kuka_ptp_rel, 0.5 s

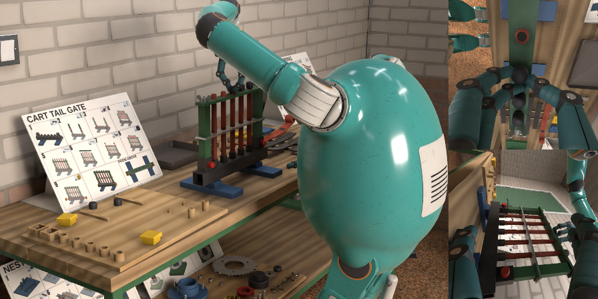R joints 68 79 -124 115 46 71 -10, 287 -174 962, 23 95 21, -23 -16 96, 126, tips 0 -75 146, 12 74 147, -12 74 147. L joints 122 31 -83 71 -59 94 68, 443 -35 1155, -5 -2 -100, 100 3 -5, 4, tips 0 10 144, 12 -20 146, -12 -2 145. Torso joints 487. Base. Camera -721 1568 1523, 58 -77 -28, -80 -60 -1

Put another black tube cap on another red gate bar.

R: PTP_REL {A1 0.04, A2 0.05, A3 0.00, A4 0.06, A5 -0.01, A6 -0.02, A7 -0.02}
L: PTP_REL {A1 0.15, A2 0.10, A3 0.09, A4 -0.04, A5 0.06, A6 0.19, A7 -0.02}
L: GRIP(0.0)
L: SET_thumb({thumb_x 0.0, thumb_y 1.4, thumb_z 0.6})
L: SET_index({index_x 0.0, index_y -1.5, index_z 0.6})
